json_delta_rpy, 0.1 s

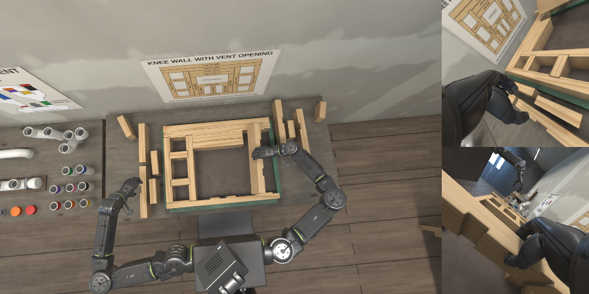R 487 -209 191, -3 34 -94, 5 94 34, 32, tips 11 15 104, 18 59 105, 3 60 106, -10 60 103, -23 59 92. L 384 421 249, 0 0 -100, -88 48 0, 48, tips 13 -9 104, 18 -70 105, 3 -69 105, -10 -70 102, -23 -72 92. Base. Camera 307 3 1460, 20 -1 -98, -9 -100 0

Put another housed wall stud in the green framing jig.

{"right": {"position": {"x": 0.2, "y": 3.6, "z": -0.8}, "rotation": {"roll": -0.1, "pitch": 0.0, "yaw": 1.3}, "grip": 0.21}}
